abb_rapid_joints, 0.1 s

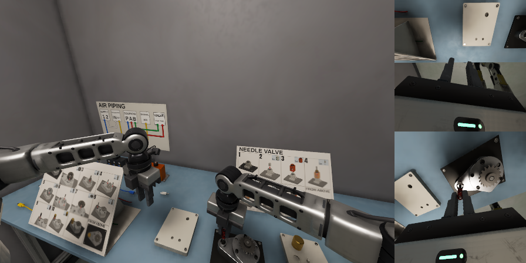R joints 81 -10 -96 64 84 -82 75, 430 119 107, 0 0 -100, 0 -100 0, 13. L joints 92 86 -88 124 92 -93 38, 329 359 213, 0 0 -100, 0 -100 0, 30. Torso joints 468. Base. Camera 121 46 564, 82 47 -33, 49 -87 0
T_ROB_R: MoveAbsJ [81.2,-9.9,-95.7,64.0,83.9,-82.4,74.9], vmax, fine, tool0;
T_ROB_R: g_MoveTo 12.5;
T_ROB_L: MoveAbsJ [91.9,86.4,-87.8,123.8,92.2,-93.4,37.6], vmax, fine, tool0;
T_ROB_L: g_MoveTo 29.5;
Set_torso [468.2];
Set_base [0.0,0.0,0.0];

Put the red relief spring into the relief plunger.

T_ROB_R: MoveAbsJ [80.8,-10.0,-95.9,63.8,83.7,-82.1,74.8], vmax, fine, tool0;
T_ROB_R: g_MoveTo 0.0;
